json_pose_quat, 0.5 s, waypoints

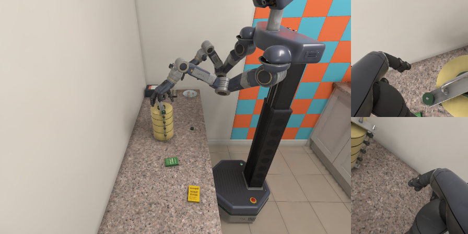R 430 -219 322, 0 0 -100, 100 -2 0, 96, tips 15 -11 123, 23 102 126, 6 102 125, -10 40 66, -22 39 59. L 594 98 321, 0 0 -100, -94 -34 0, 96, tips 15 12 123, 23 -101 126, 6 -106 125, -10 -40 66, -21 -39 59. Base. Camera 474 1012 872, 4 -81 -58, -100 -3 -3
{"right": {"position": [0.430, -0.219, 0.322], "rotation": [0.002, -0.713, -0.701, -0.001], "gripper": 0.096, "thumb": [0.015, -0.011, 0.123], "index": [0.023, 0.102, 0.126], "middle": [0.006, 0.102, 0.125], "ring": [-0.010, 0.040, 0.066], "little": [-0.022, 0.039, 0.059]}, "left": {"position": [0.594, 0.098, 0.321], "rotation": [0.000, 0.820, -0.573, 0.000], "gripper": 0.096, "thumb": [0.015, 0.012, 0.123], "index": [0.023, -0.101, 0.126], "middle": [0.006, -0.106, 0.125], "ring": [-0.010, -0.040, 0.066], "little": [-0.021, -0.039, 0.059]}, "base": [0.000, 0.000, 0.000]}

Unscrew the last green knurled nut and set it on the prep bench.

{"right": {"position": [0.441, -0.212, 0.322], "rotation": [0.002, -0.694, -0.720, -0.001], "gripper": 0.095, "thumb": [0.015, -0.007, 0.124], "index": [0.023, 0.102, 0.125], "middle": [0.006, 0.103, 0.125], "ring": [-0.010, 0.040, 0.065], "little": [-0.021, 0.039, 0.059]}, "left": {"position": [0.594, 0.098, 0.318], "rotation": [0.000, 0.791, -0.612, -0.001], "thumb": [0.015, 0.011, 0.123], "index": [0.024, -0.102, 0.125], "middle": [0.006, -0.105, 0.125], "little": [-0.021, -0.040, 0.059]}}
